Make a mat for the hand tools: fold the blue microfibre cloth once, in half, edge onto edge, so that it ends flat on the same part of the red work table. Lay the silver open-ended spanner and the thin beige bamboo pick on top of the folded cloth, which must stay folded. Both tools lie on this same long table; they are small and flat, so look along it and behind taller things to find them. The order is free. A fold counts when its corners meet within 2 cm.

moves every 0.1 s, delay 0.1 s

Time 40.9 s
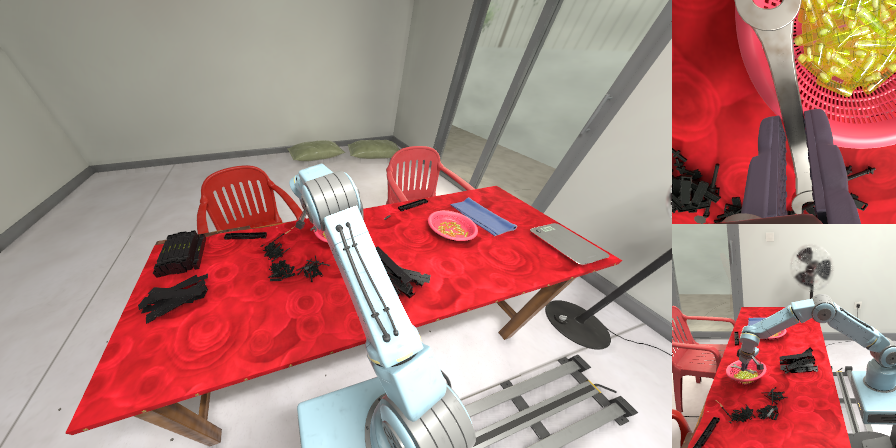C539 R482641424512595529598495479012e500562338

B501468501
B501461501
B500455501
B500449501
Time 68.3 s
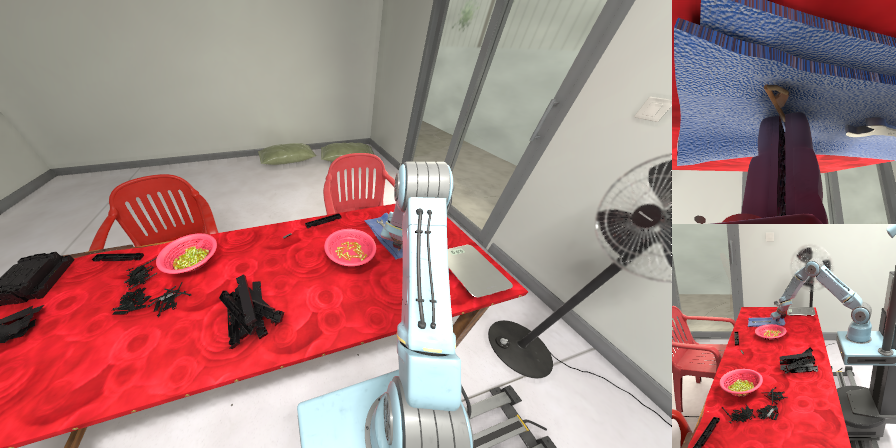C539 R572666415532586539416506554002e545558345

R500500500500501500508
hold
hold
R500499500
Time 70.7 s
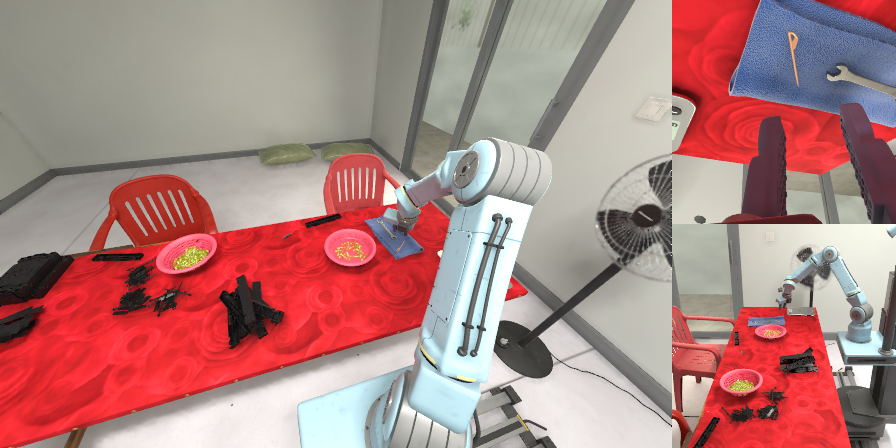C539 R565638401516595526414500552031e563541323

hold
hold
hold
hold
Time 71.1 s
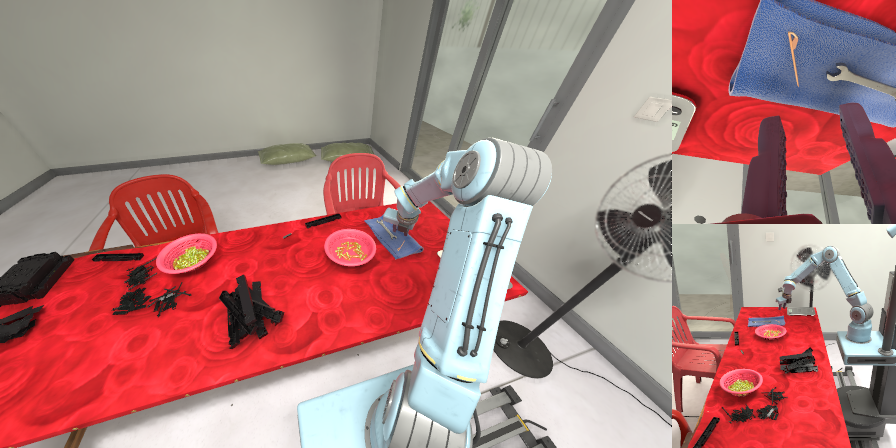C539 R565638401516595526414500552031e563541323

done
